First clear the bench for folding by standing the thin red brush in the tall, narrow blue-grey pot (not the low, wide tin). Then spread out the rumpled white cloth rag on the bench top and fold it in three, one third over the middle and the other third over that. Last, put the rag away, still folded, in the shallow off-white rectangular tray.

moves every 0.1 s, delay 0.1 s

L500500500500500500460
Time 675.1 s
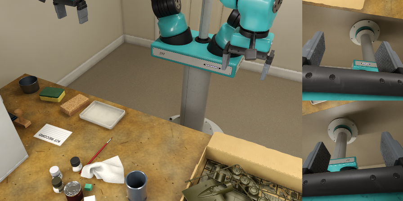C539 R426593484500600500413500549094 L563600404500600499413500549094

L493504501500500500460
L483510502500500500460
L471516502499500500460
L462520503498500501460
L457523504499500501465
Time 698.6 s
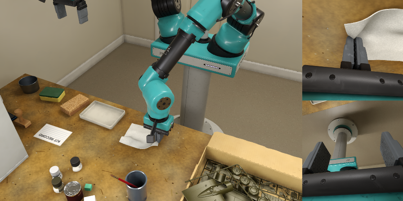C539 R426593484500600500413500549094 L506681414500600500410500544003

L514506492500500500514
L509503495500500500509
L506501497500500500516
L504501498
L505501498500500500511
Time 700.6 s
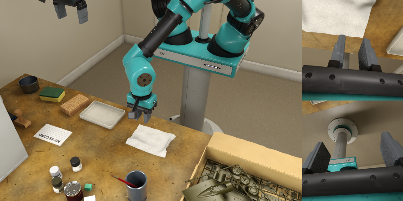C539 R426593484500600500413500549094 L489666428500600500410500544028

hold
L494507493
L487514485
L483520480
L483522479
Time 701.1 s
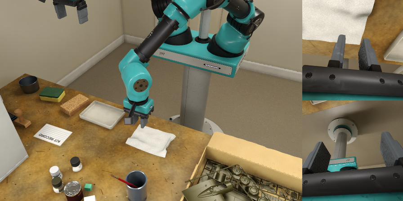C539 R426593484500600500413500549094 L485671422500600500410500544028

L488525484
L493525492
L497522497
L499516499
L500498500
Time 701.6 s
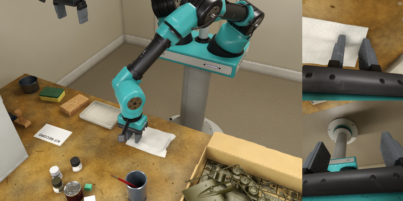C539 R426593484500600500413500549094 L481683418500600500410500544028

L502480500
L512472499
L524473499
L537481498
L547489497
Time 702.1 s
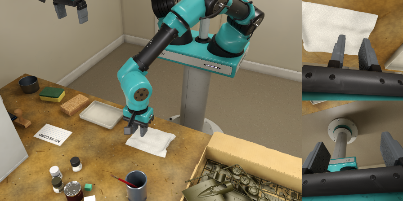C539 R426593484500600500413500549094 L491671417500600500410500544028

L550493497
L547494498
L536496498
L525497498
L513499500
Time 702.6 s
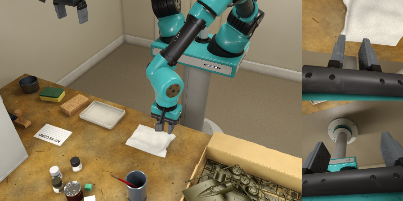C539 R426593484500600500413500549094 L513668416500600500410500544028

hold
hold
hold
L497510493500500500496
L495521486
L495527486
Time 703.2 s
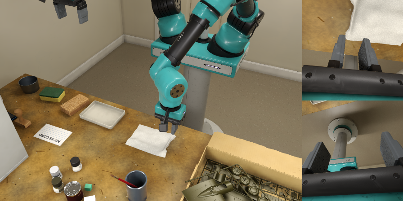C539 R426593484500600500413500549094 L513671414500600500410500544023

L496527490
L498524494
L499518498500499500494
L499510500
L498503500499500500494
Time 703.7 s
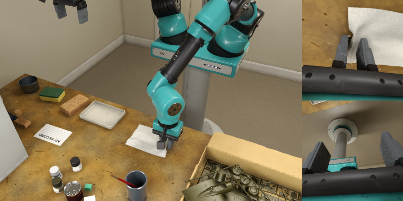C539 R426593484500600500413500549094 L512683411500600500410500544017

L498503501
L498503502500500500496
L498503502
L498503502501500500495
L497503502
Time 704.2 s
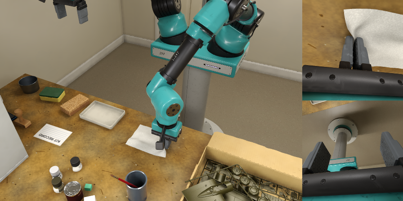C539 R426593484500600500413500549094 L511683411500600500410500544003

L498503502
hold
L499503502
hold
hold
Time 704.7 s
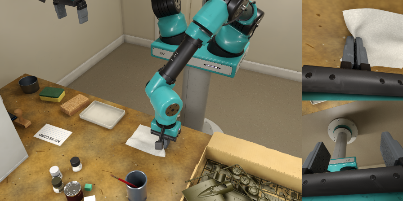C539 R426593484500600500413500549094 L510683411499600500410499544003

hold
L498493502500500499500
L495484503499500497500
L492481504497500495500
L491486504496500493500
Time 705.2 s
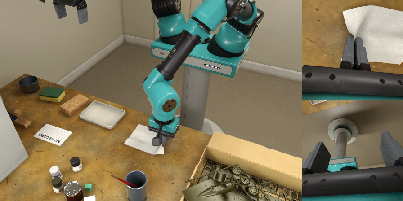C539 R426593484500600500413500549094 L508678413504600498410504544003

L490492505496501492500
L491496504496500492500
L491498504496500492500
L492500504496500491500
L492501504496500491500
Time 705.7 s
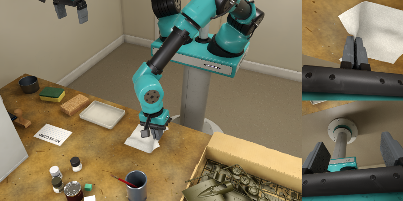C539 R426593484500600500413500549094 L503676415519598491412521543003

L492501504495500492500
L493503504495500492500
L493505504496500492500
L493507504496500492500
L493508504496500492500
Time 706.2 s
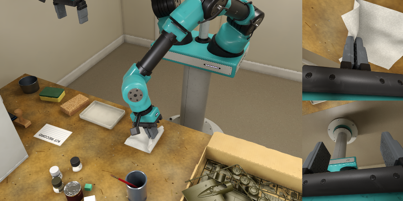C539 R426593484500600500413500549094 L499678417534593484417538540003

L492509504496501492500
L493510503497500494515
L496507502498500496500
hold
hold
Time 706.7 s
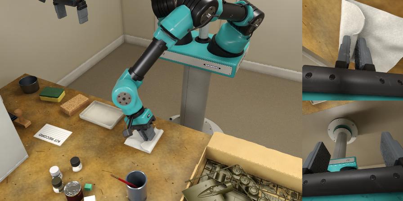C539 R426593484500600500413500549094 L496681418543588479421547539017

L499500501
L493497504
L487491506
L488478506501500501500
L492468505501500503510
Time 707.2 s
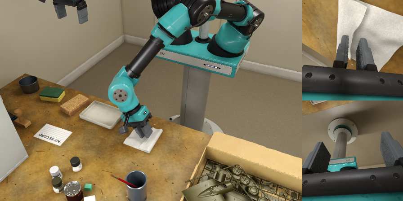C539 R426593484500600500413500549094 L492676420542588480421547539018

L492473508504500508500
L489485513507500513500
L488494515508500516500
L488498515509500517500
L489500514509500516500
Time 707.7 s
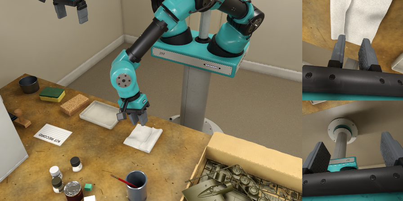C539 R426593484500600500413500549094 L486668427520598490412522543028

L489500513508499515500
L492500511506499512500
L495499508504500509500
L497499504
L499500501501500501500
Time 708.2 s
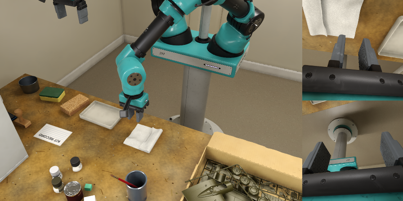C539 R426593484500600500413500549094 L482668432500600499410500544028

hold
hold
L497511493
L495521486
L495527485
